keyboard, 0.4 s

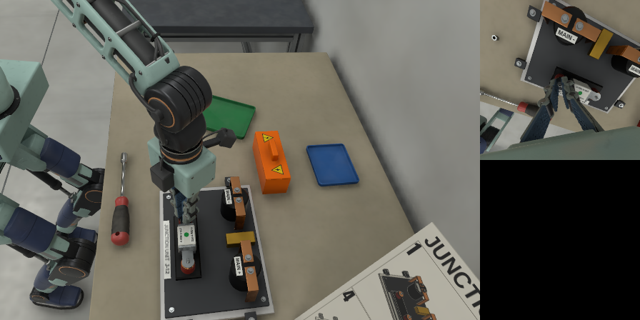R -49 605 364, 0 100 0, 73 0 -68, 9. Camera 674, 7 77 63, 100 -9 0

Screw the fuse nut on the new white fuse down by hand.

> e47 x9
